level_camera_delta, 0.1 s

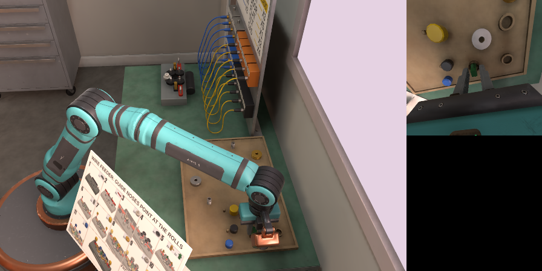R 176 972 560, 0 100 0, 99 0 10, 24. Base. Camera 1018, 1 71 70, 100 -2 0

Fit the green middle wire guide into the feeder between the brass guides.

R500500501500500500476 B500500500
